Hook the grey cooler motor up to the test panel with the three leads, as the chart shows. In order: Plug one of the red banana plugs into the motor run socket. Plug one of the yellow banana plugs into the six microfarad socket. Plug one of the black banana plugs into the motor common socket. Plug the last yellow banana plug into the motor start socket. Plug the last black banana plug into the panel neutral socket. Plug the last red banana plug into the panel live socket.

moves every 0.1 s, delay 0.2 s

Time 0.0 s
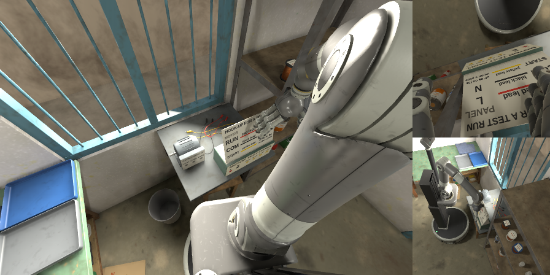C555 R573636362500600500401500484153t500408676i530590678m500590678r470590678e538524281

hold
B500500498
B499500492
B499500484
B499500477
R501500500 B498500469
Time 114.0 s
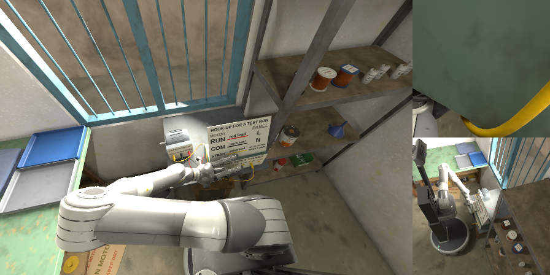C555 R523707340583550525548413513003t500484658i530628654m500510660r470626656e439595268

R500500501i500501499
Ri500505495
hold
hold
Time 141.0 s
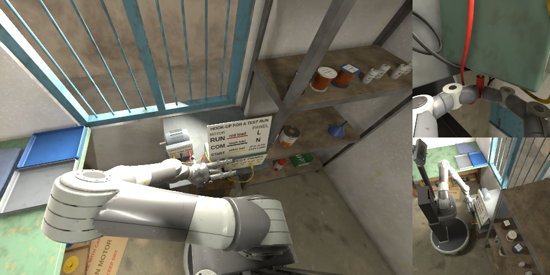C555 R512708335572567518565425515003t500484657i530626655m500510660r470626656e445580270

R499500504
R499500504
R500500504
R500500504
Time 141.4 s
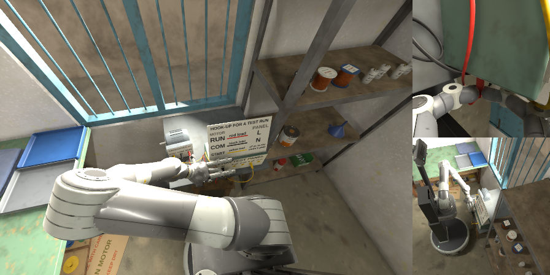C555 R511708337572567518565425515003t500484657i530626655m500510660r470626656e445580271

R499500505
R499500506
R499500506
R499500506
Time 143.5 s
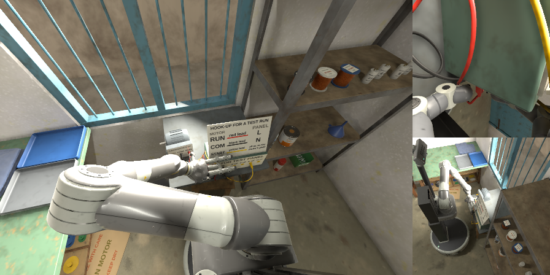C555 R510707340573566518565425515031t500472659i530625656m500527660r470625657e445581273

R492489486m500497500
R491487483
R487486484
R483486487
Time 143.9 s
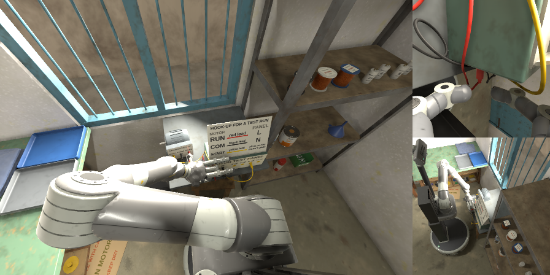C555 R507704335572567518565425515027t500474658i530625657m500524660r470625657e446577268

R477484488
R473483487
R471481487
R470480487
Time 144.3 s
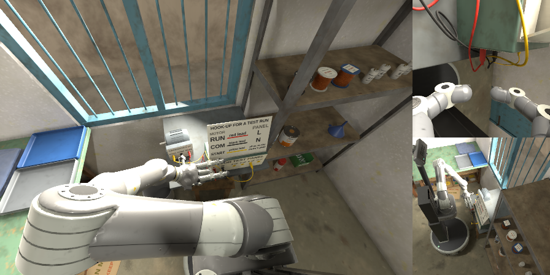C555 R499697329572567518565426515026t500474658i530625657m500523660r470625657e451571260

R470479489
R469479492
R470479494
R472480496
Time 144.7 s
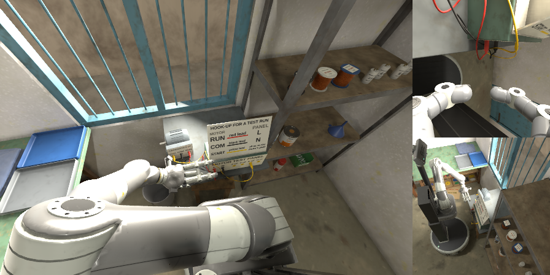C555 R483686323572567518565426515026t500474658i530625657m500523660r470625657e457563253

R475482497
R480486498
R489492500
hold
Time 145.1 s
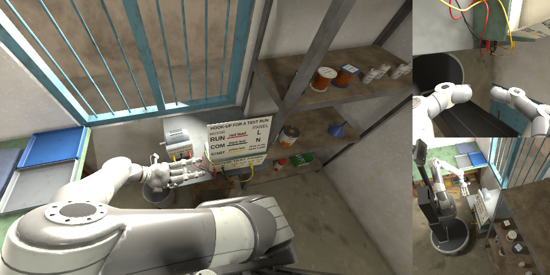C555 R472678321572567518565426515026t500474658i530625657m500523660r470625657e459560251

hold
hold
hold
hold
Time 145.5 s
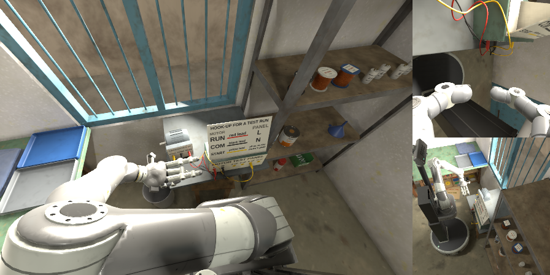C555 R472677321573566517565425515026t500474658i530625657m500523660r470625657e459560251

hold
hold
hold
hold
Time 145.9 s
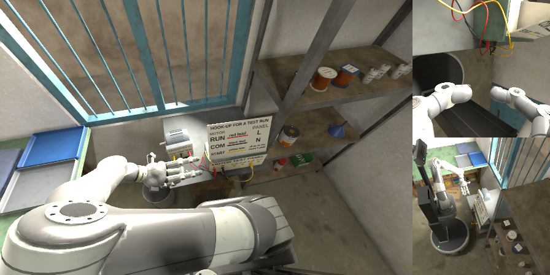C555 R472677321573566517565425515026t500474658i530625657m500523660r470625657e459560251

hold
hold
hold
hold
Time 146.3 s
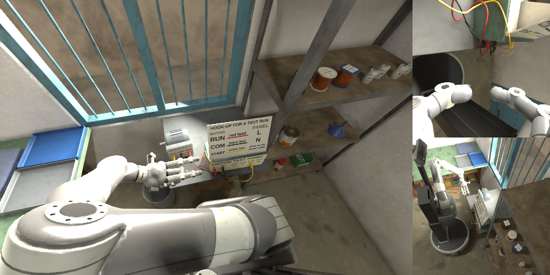C555 R472677321573566517565425515026t500474658i530625657m500523660r470625657e459560251

done
